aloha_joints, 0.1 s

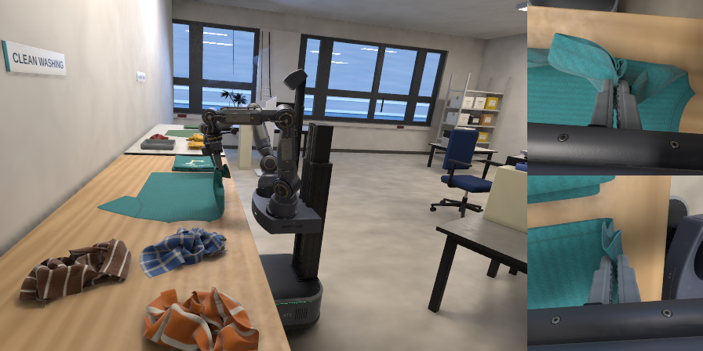R joints 8 17 13 96 -21 87 -77, 382 -252 871, -28 0 -96, -96 -1 28, 5. L joints -43 14 -37 84 -10 99 7, 384 221 982, -21 1 -98, 2 100 0, 3. Torso joints 338. Base. Camera 469 1492 1318, -21 -94 -28, -98 20 7
[-0.749, 0.242, -0.638, 1.470, -0.182, 1.727, 0.117, 0.03, 0.135, 0.297, 0.234, 1.683, -0.373, 1.514, -1.340, 0.04, 0.338, 0.000, 0.000, 0.000]

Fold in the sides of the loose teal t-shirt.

[-0.782, 0.184, -0.630, 1.529, -0.206, 1.729, 0.156, 0.01, 0.139, 0.251, 0.236, 1.743, -0.363, 1.501, -1.339, 0.06, 0.339, 0.015, 0.000, 0.001]
